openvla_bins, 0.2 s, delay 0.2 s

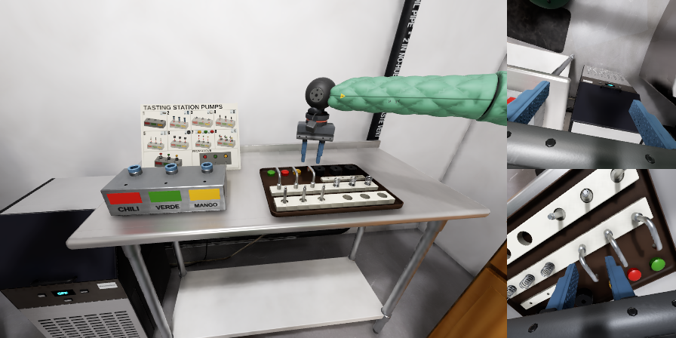R 194 -35 674, -1 89 46, -98 -10 19, 38. L -555 -3 312, 0 89 46, -99 5 -9, 110. Base. Head -6 27. Camera 1343, 0 -89 -46

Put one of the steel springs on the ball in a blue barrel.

153 137 134 128 128 128 87 128 128 128 128 128 128 255 128 128 128 128 128
